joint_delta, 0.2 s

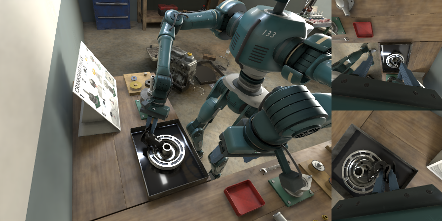R joints 91 7 -121 69 -90 38 28, 586 26 104, 34 27 -90, 63 -77 1, 12. L joints 109 48 -103 64 -68 98 82, 535 347 334, -8 -19 -98, 91 -42 0, 76. Torso joints 456. Base. Camera 819 443 699, -42 -58 -70, -86 49 11

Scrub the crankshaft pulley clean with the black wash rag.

R466489530395594587355495 L500501500501500500500500
